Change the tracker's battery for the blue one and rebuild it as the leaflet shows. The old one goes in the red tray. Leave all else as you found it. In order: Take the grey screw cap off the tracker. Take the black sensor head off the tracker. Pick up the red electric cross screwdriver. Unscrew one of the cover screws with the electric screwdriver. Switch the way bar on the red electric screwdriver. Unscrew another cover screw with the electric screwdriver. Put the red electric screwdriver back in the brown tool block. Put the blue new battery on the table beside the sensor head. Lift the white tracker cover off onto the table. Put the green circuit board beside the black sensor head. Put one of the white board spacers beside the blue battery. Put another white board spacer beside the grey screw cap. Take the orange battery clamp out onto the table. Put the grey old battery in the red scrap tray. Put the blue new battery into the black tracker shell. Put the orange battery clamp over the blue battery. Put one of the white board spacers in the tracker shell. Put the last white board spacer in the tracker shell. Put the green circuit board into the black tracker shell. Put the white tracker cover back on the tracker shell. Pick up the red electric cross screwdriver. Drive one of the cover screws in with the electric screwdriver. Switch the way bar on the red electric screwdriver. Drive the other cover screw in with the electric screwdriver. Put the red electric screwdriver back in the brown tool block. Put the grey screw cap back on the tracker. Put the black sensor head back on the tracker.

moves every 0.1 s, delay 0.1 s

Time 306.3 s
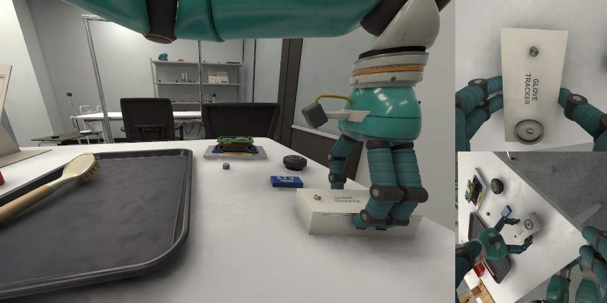C517 R587488283453577544556564447109t500436645i512563646m488562647e624447183 L538531301500600500506500600055t500537646i512464647m488464647e468464327 E522517

hold
L500500500
Lt500493499i500506499m500506499
Lt500499500i500501500m500501500
Lt500501500i500499500m500499500
Lt500502500i500497500m500497500
Lt500503500i500496500m500496500
Lt500506500i500494500m500494500
Lt500506500
Li500497500
hold
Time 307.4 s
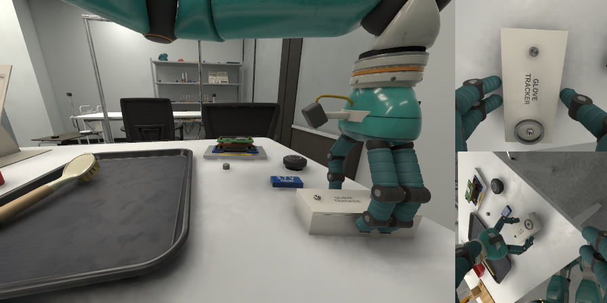C517 R587488283453577544556564447109t500436645i512563646m488562647e624447183 L538531301500600500506500600067t500543646i512458647m488458647e468464327 E522517

hold
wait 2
L500495500
L499488501
L498480503
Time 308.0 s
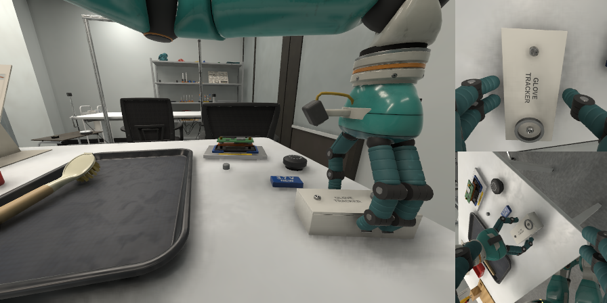C517 R587488283453577544555564447109t500436645i512563646m488562647e624447183 L538529301500600500506500600069t500544646i512458647m488458647e468463327 E522517

L495476508
L489477518
L483482527
L480485533
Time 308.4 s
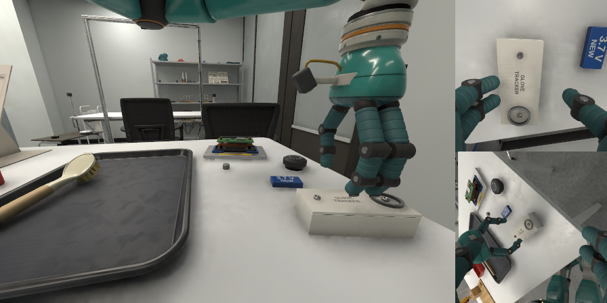C517 R587488283453577544555564447109t500436645i512563646m488562647e624447183 L533520309500600500506500600069t500544646i512458647m488458647e461458329 E522517

L480488536t500499500i500501500m500501500
L479491538
L479494538
L479497539t500496500i500503500m500503500
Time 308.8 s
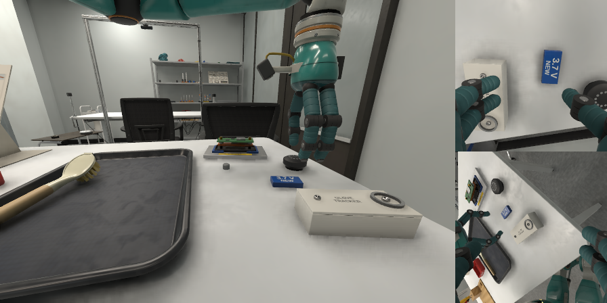C517 R587488283453577544555564447109t500436645i512563646m488562647e624447183 L524515325500600500506500600068t500543646i512458647m488458647e450456331 E522517

L479499539t500500499i500501500m500500499
L479499538t500496500i500503500m500503500
L478499538t500499500i500501500m500501500
L478499538
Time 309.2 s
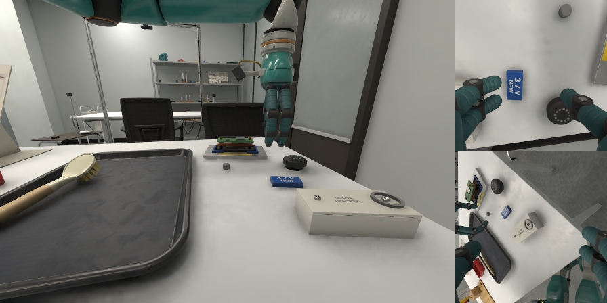C517 R587488283453577544555564447109t500436645i512563646m488562647e624447183 L515515342500600500507500600062t500540645i512461647m488461647e441457332 E522517

L479499538
L479500539
L478501540t500499500i500501500m500501500
L478500539
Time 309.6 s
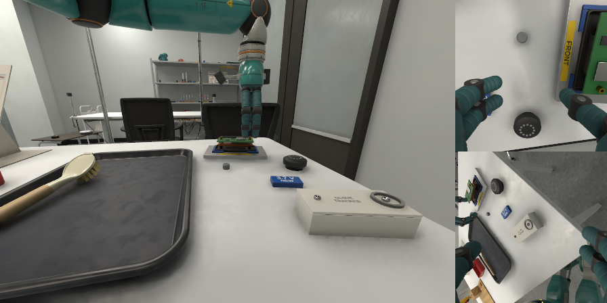C517 R587488283453577544555564447109t500436645i512563646m488562647e624447183 L506515358500600499507500600062t500540645i512461647m488461647e436457332 E522517

L478499538
L479501536t500496500i500503500m500503500
L482505534t500499500i500501500m500501500
L488509527
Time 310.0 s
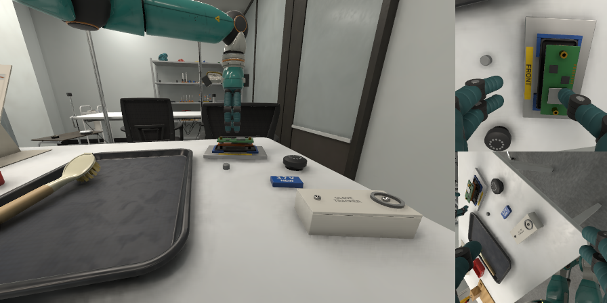C517 R587488283453577544556564447109t500436645i512563646m488562647e624447183 L497515374500600499507501600058t500537645i512463647m488463647e436459332 E522517

L493511520
L497509513t500501500
L499505507
L499502503
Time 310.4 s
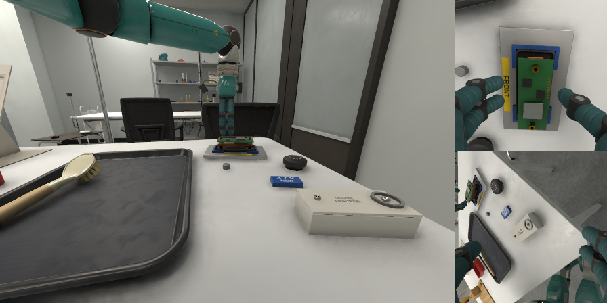C517 R587488283453577544556564447109t500436645i512563646m488562647e624447183 L495519381500600500506500600059t500538645i512462647m488462647e438461332 E522517

hold
hold
hold
L501504501t500499500i500501500m500501500
L502509501
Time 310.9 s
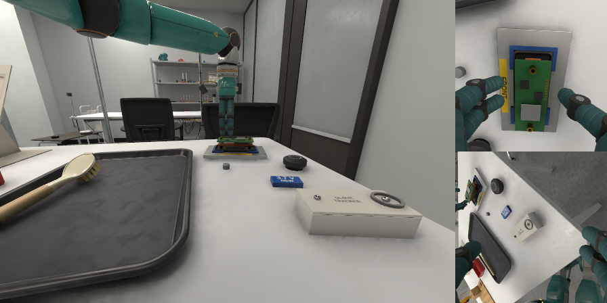C517 R587488283453577544556564447109t500436645i512563646m488562647e624447183 L495520381500600500506500600059t500538645i512462647m488462647e438461332 E522517

L503513501t500496500i500503500m500503500
L503515500t500498500
L501512500t500497500i500503500m500503500
L500507501501499500500t500499500i500501500m500501500
